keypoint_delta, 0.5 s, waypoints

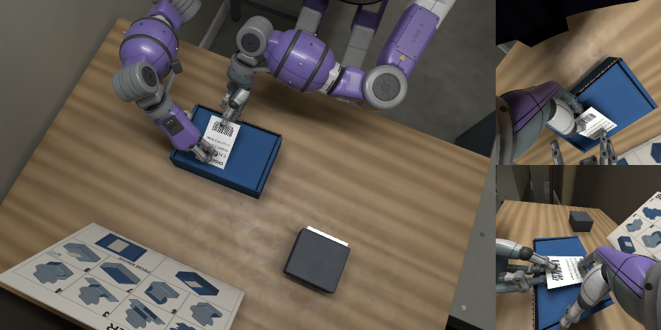R -123 887 349, 22 94 24, 48 11 -87, 96, tips 15 -12 123, 24 105 125, 6 106 125, -10 40 66. L -62 883 380, -50 36 -79, -12 -93 -35, 5, tips 15 -36 124, 24 -56 125, 5 -56 124, -10 -43 55. Base. Camera 1792, -1 96 29, 100 1 0

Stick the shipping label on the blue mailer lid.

R500502500501499497497499505t500500500i500501500m500498501r500500500 L506502513499496498500504501t500501500m501496502r500500500 B500500500
